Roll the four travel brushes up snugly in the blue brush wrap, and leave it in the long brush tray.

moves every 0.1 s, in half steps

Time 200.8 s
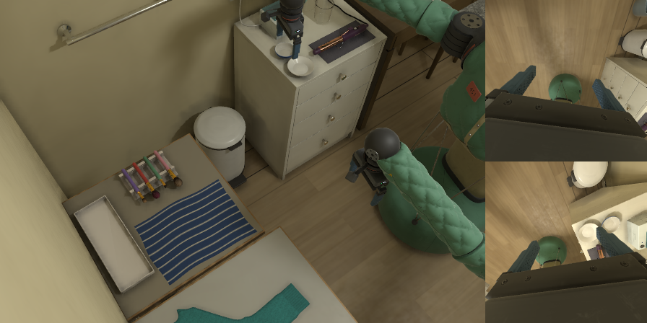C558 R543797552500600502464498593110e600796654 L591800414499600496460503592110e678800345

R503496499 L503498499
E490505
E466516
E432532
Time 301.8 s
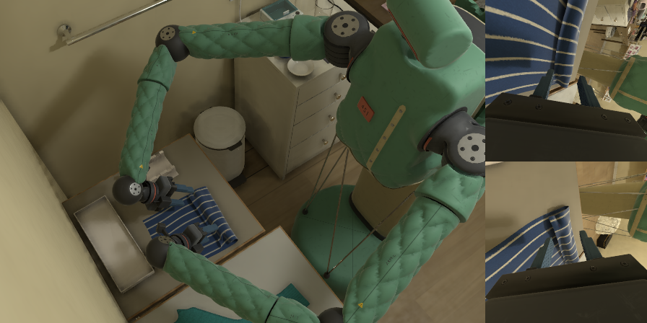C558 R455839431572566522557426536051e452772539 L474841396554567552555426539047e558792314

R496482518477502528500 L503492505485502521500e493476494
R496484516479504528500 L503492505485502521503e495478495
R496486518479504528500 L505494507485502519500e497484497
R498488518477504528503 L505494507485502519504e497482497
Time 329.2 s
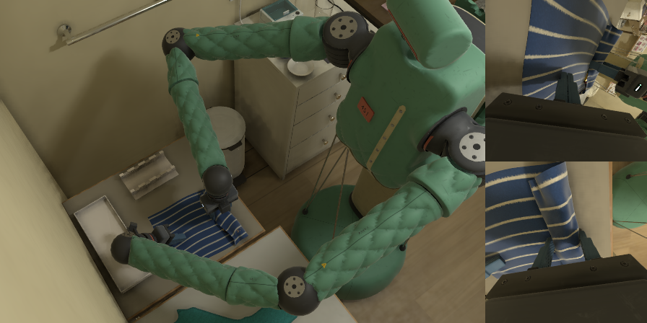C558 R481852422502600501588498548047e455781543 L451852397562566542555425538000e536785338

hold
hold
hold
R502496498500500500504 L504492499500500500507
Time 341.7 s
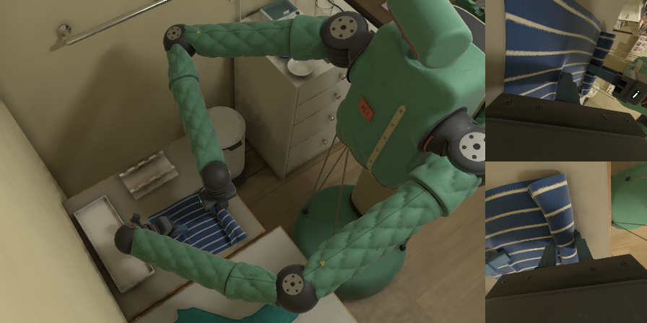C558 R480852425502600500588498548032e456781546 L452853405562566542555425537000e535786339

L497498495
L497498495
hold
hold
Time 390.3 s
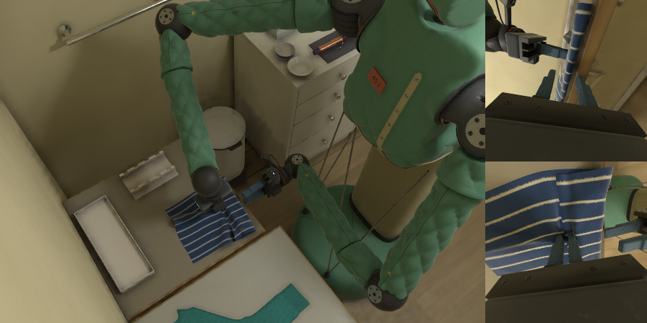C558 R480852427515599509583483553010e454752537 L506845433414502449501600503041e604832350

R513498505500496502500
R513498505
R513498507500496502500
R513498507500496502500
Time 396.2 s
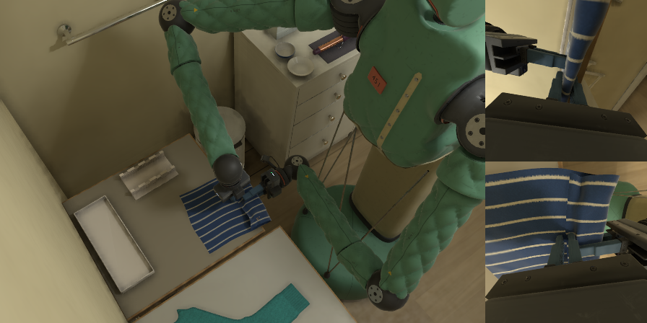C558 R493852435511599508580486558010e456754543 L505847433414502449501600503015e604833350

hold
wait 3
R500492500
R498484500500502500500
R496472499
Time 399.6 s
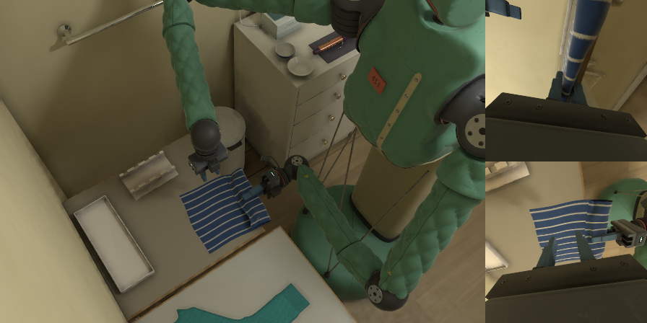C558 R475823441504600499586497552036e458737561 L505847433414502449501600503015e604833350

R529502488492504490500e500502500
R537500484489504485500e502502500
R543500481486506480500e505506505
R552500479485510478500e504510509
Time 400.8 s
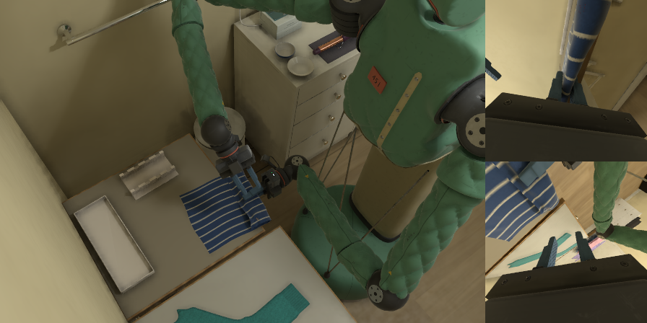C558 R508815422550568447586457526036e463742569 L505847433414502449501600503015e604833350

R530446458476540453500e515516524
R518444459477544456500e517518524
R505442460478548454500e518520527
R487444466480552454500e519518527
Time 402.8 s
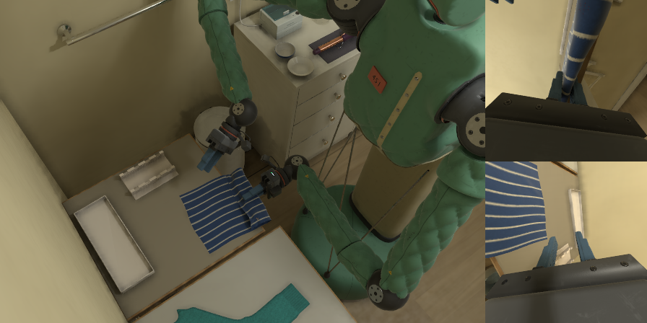C558 R473818442440550437462413467036e480750593 L505847433414502449501600503015e604833350

R498528555515528489500
R501524548512522491500
R503520542510518492500
R503514533510514494500
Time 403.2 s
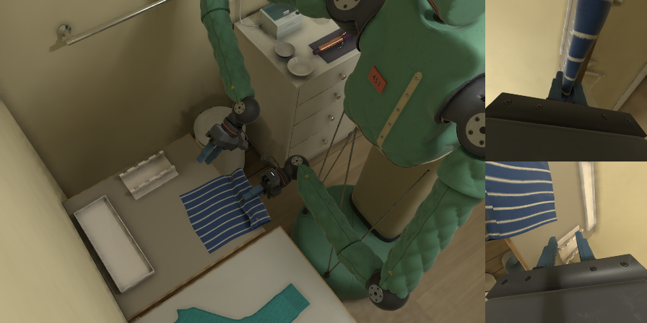C558 R472824453435560453450420467036e481750595 L505847433414502449501600503015e604833350

R503508523507510495500
R503504513505506497500
hold
R504498501500502500500
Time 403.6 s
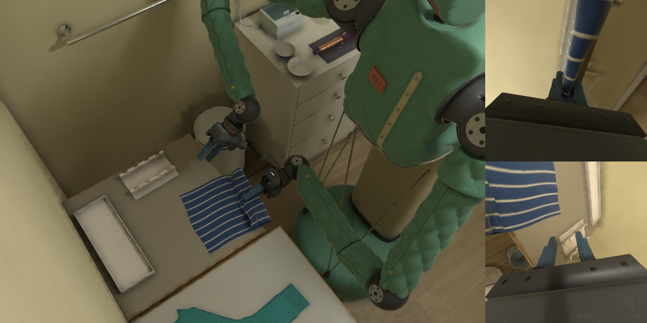C558 R472826457434563459446422467036e482750595 L505847433414502449501600503015e604833350

hold
R502496498
hold
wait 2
L502492498
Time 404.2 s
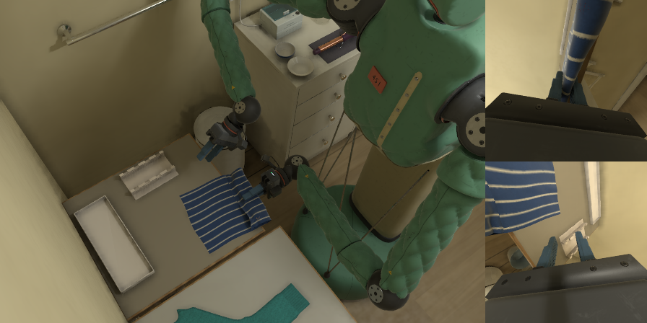C558 R472826456434563459446422467036e482750595 L505847433414502449501600503015e604833350

L502486498
L502480500
L502472500
L495468495504498493500
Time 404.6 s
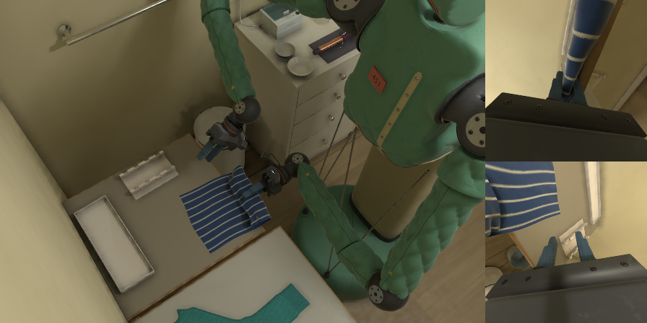C558 R472826456434563459446422467036e482750595 L505844433414503449501600504014e604832350

L489468487510494484500
L483468486513494478500e485496503
L481472485513496478500
L478474487514496476500
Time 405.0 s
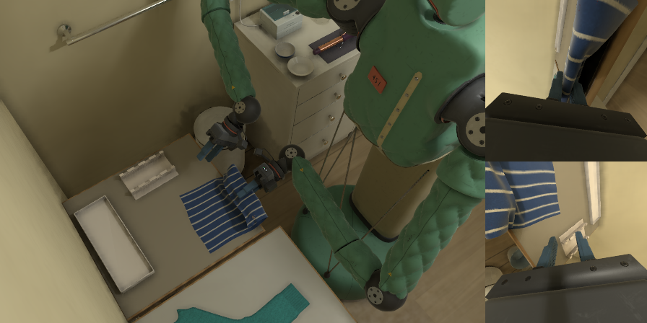C558 R472826456434563459446422467036e482750595 L500837430418522447517598513014e603832349

L480478487514496474500
L482480488516496473500
L486480489516498475500
L486482489516498475500e482496508
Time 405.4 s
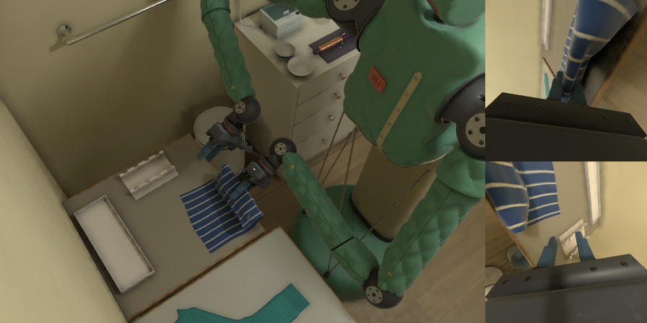C558 R472826456434563459446422467036e482750595 L495833427426544449536590525014e601832351

L489484487514498474500
L490484490514498473500
L492486492516498473500
L492486492516498475500
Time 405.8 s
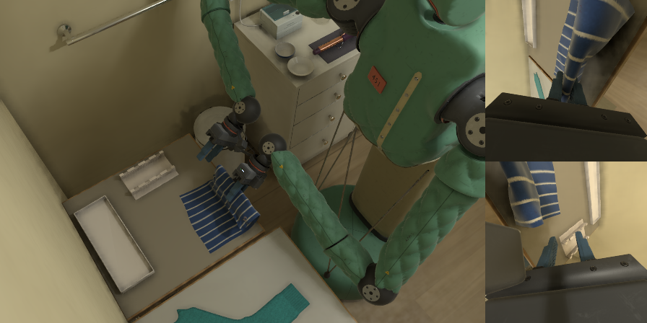C558 R472826456434563459446422467036e482750595 L491830424438564455553577536014e598832354

L493488494516500475500
L493488494516500473500
L495488495516500475500
L495490495516498475500
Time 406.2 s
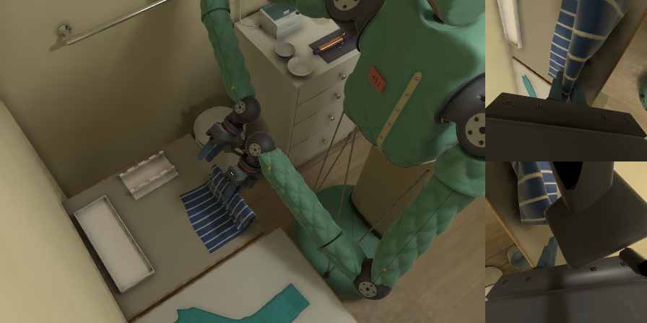C558 R472826456434563459446422467036e482750595 L489829423450578462565563543014e595832358

L497492495514498474500
L497494497516500473500
L497494497516500473500e471490512
L497494495516500475500e445456463
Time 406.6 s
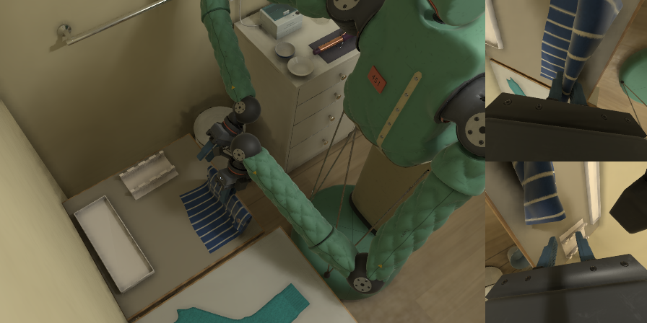C558 R472826457434563459446422468036e482750595 L486829421470592474577540550014e591832362

L499490496516500475500e430430429
L499492494516500475500e439434437
L499492494518500473500e449444455
L500492498518500473500e459458472
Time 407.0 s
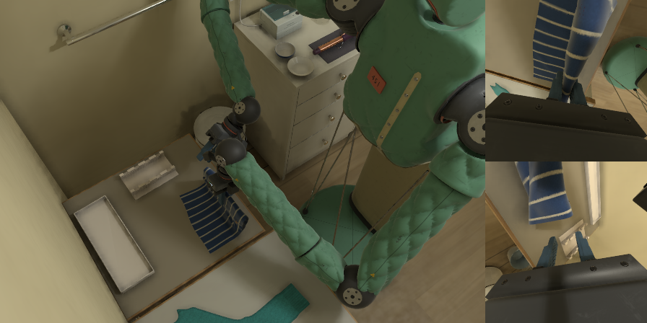C558 R472826456434563459446422467036e482750595 L485828420488598485582518554014e579819349

L502492498518500473500e464462479
L502496498516500473500e469468485
L500496498516498475500e470470489
L502496500516498475500e473474492
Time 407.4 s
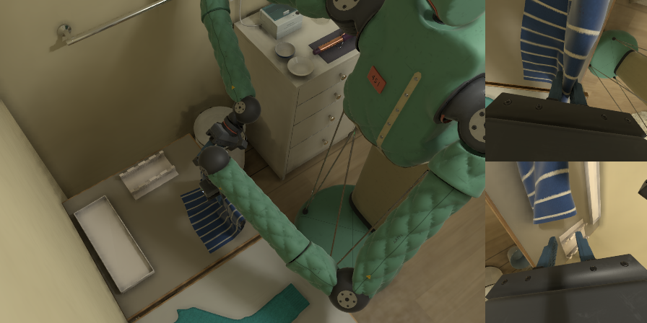C558 R472826457434563459446422467036e482750595 L484829419508600497583495555014e572812345

L502496500516500475500e473474494
L502496498518500473500e473472492
L500496498518500473500e472468489
L502498498516500475500e472468489
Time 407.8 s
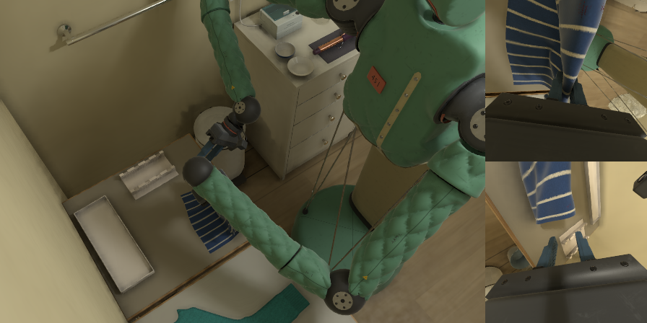C558 R472826456434563459446422467036e482750595 L483830419528596510580471553014e568807342

L502498500516500475500e471468491
L504498501518500475500e473470494
L504496501518500473500e473468494
L504496499516500473500e472470496
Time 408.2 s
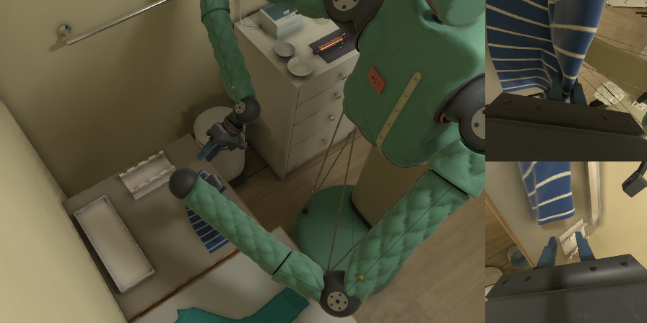C558 R472826456434563459446422467036e482750595 L483831419546586522572449548014e563800339

L504494499516500475500e471470500
L504496501516500475500e475472502
L504496501516500475500e472472504
L504498501516500475500e472476506
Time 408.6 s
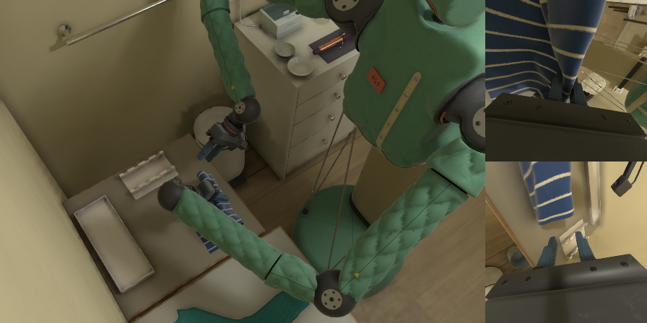C558 R472826456434563459446422467036e482750595 L484832419562572531560431540014e559794338

L504496501518500475500e472476508
L504496501518500475500e473478510
L506496501516500473500e472478514
L506496501516500473500e471480518
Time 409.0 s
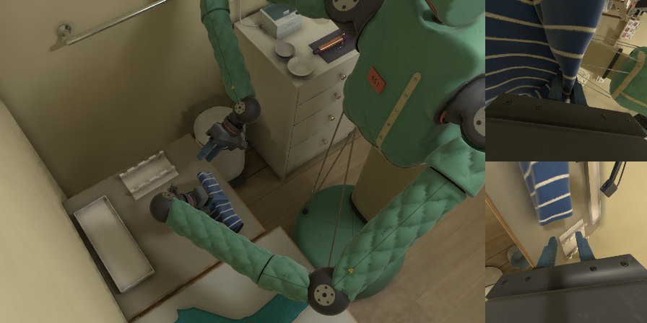C558 R472826456434563459446422467036e482750596 L484834420575554539545416530014e555790338

L504496501516500475500e473482520
L502498498516500475500e472484522
L502498498516500473500e472486524
L504496501516500475500e466474523
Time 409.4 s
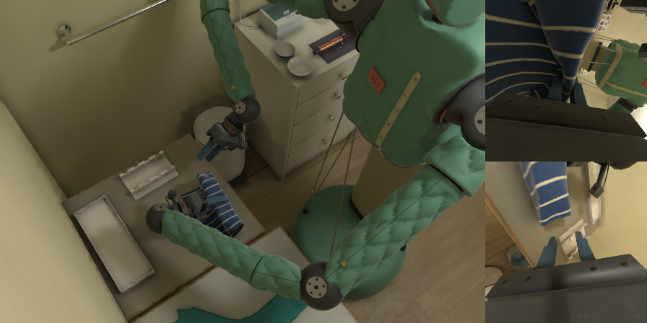C558 R472826456434563459446422467036e482750596 L485835420583533545527406519014e550786340

L504496501516500475500e460460522
L502498498513500480500e460460522
L503498497509500486500e466468521
Le477480519
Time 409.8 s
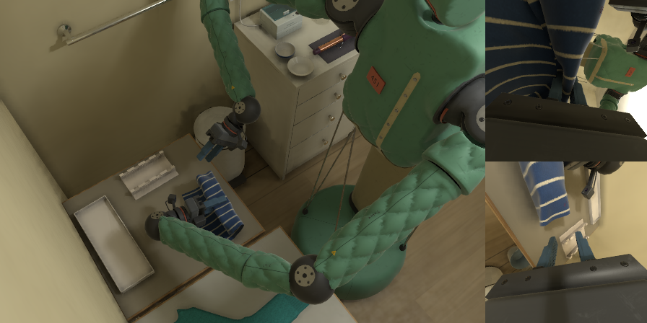C558 R472826456434563459446422467036e482750596 L485835420587517547513402511014e544778342

hold
hold
hold
hold
hold
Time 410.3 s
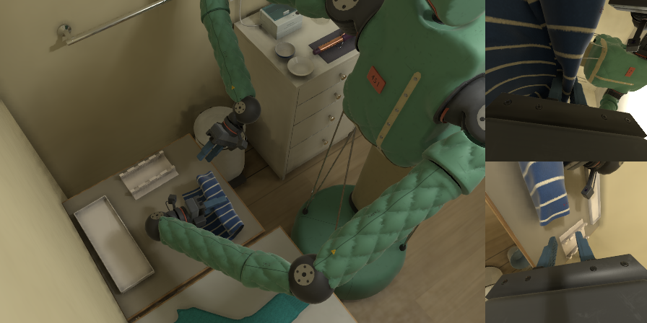C558 R473826456434563459446422467036e482749595 L485835420587517547514402511014e543776342

R512500501496500507505
R522500503493500515500
R534502502487500522500
R543504500484500527504
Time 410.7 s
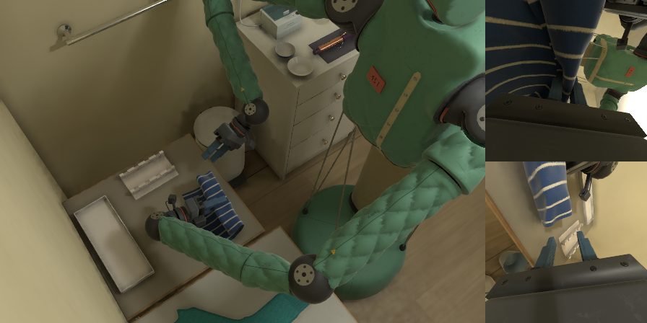C558 R477827457427551455456414473043e483753596 L485835420587517547514402511014e543777342

R545506492481500530500
R538506484481500530500
R534510477481500530500
R532512468481500530500
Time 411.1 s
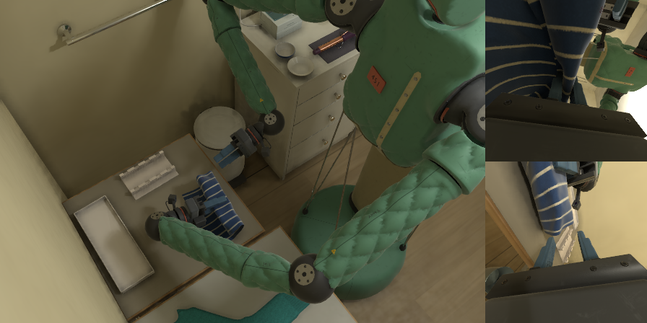C558 R484829453418527449477404486043e485766592 L485835420587517547514402511014e543777342

R534516461481500530500
R535518455481500530503
R533518452481500530500e500574436
R528514451483500529500e498566436
